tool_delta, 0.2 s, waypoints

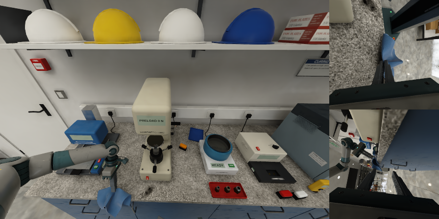R -23 827 146, -91 10 40, 10 99 -4, 60. L -302 763 275, -1 91 -42, -3 -42 -91, 5. Camera 1658, 0 56 83, 100 0 0

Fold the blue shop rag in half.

R500500500 L500500500500500500495
